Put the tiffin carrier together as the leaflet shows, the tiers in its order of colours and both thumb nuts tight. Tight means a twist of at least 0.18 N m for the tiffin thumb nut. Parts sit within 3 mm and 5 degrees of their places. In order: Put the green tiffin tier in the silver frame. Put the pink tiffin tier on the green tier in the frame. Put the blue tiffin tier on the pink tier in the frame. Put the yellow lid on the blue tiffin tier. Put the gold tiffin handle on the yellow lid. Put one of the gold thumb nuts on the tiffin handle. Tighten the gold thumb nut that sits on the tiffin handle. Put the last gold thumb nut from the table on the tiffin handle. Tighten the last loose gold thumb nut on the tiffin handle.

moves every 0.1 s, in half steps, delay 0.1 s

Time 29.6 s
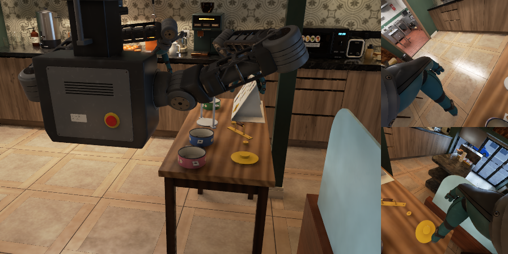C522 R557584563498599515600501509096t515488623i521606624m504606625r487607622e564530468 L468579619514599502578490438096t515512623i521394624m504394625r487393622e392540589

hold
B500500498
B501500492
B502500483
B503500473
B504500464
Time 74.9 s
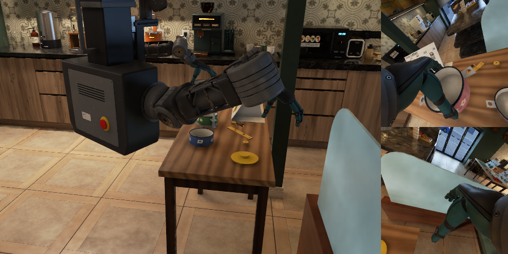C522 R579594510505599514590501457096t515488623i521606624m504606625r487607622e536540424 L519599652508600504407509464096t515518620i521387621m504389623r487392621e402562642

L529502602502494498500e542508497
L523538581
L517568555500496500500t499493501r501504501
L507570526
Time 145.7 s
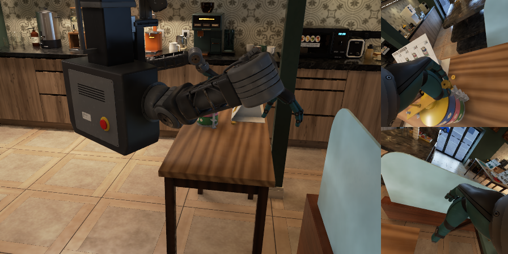C522 R579594510505599514590501457096t515488623i521606624m504606625r487607622e536540424 L532613652500600500401500490021t516470624i523433625m506435625r490459559e421582639

L502500500500596500500
L502502500500592500500
L502502500500588500500t498491497r500499499
L502502498500572500500
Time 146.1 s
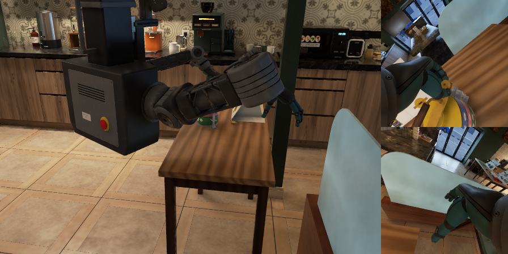C522 R579594510505599514590501457096t515488623i521606624m504606625r487607622e536540424 L532613653500600500411500545020t516470624i523434625m506435625r490459557e434582633

L500502498500540500500
hold
hold
hold
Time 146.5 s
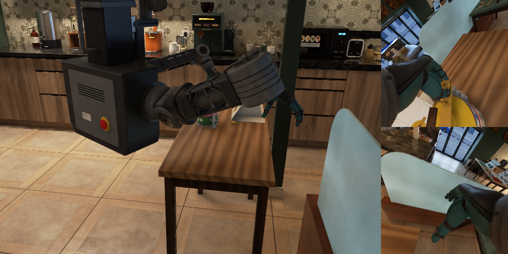C522 R579594510505599514590501457096t515488623i521606624m504606625r487607622e536540424 L532613653500600500425500566021t514471624i523435625m506436625r490458556e440580630

L500496500500494500500t500492498i500503499m500503499r500499499
L500490500500484500500t500497500i500501500m500501500
L500490502500456500500t500501500i500499500m500499500r500501500e444506531
L500492502502426500500t500503500i500497500m500497500r500501501
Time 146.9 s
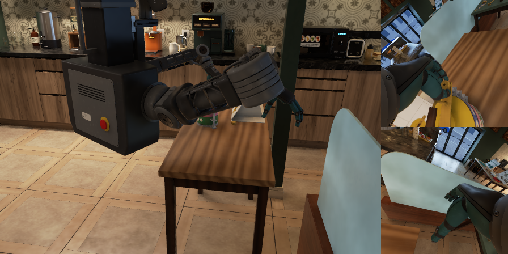C522 R579594510505599514590501457096t515488623i521606624m504606625r487607622e536540424 L532612653500600500416500555023t514472624i524434625m506435625r490457556e435580633

L498498502500410500500t501503500i500495500m500496500
L498500498500408498500
L500500498500408498500t500502500
L500500498500406498500t500502500m500499500r500501504
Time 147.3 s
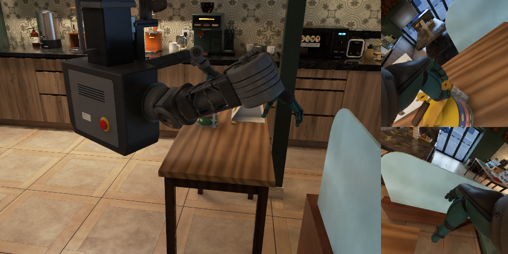C522 R579594510505599514590501457096t515488623i521606624m504606625r487607622e536540424 L532612653500600501400500495030t514475624i524429625m506431625r490458557e421581639

L502498500500404498500m500498500r500501505
L502498498500398500500t501502500r500502506
L502498498500390500500r500501505
L502500498500384500500r500500504
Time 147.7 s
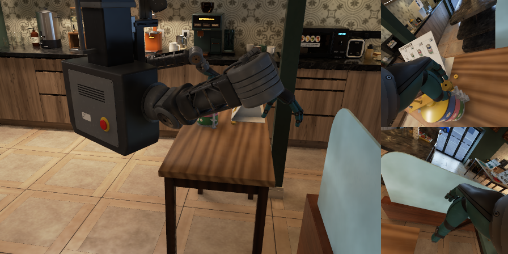C522 R579594510505599514590501457096t515488623i521606624m504606625r487607622e536540424 L532612652500600500421500439032t515477624i524429625m506429625r490460562e424577638

L502500502500384500500r500500503
L502498502502410500500
L500500500502454500500
hold
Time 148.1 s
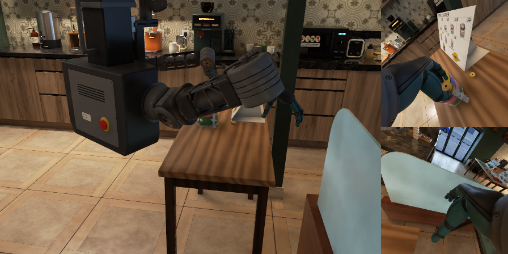C522 R579594510505599514590501457096t515488623i521606624m504606625r487607622e536540424 L533612653500600501479501402033t515477624i524429625m506429625r490460566e436575632

hold
hold
hold
Lt500499500i500501500m500501500
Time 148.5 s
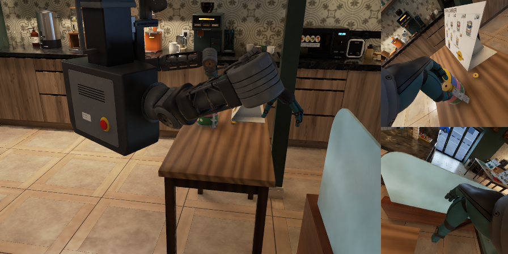C522 R579594510505599514590501457096t515488623i521606624m504606625r487607622e536540424 L533612653500600501479501402033t515477624i524429625m506429625r490460566e436575632

L498506498500502500500t500489500i500511500m500511500
L498510498500504500500t500496500i500501500m500502500
L498510498500504500500t500497500i500503500m500503500
L500504498500504502500t500498499i500502499m500501499
